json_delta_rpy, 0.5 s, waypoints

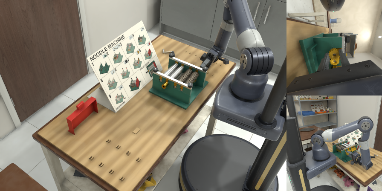R 315 -96 849, 11 99 0, -26 3 97, 33. Base. Camera 5 1105 1791, 35 -64 -69, -87 -49 1

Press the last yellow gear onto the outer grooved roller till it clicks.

{"arm": {"position": {"x": 0.1, "y": 5.3, "z": 1.0}, "rotation": {"roll": -0.4, "pitch": -0.8, "yaw": 0.0}, "grip": 0.00}, "base": {"forward": 0.0, "left": 0.3, "turn_left": 0.0}}
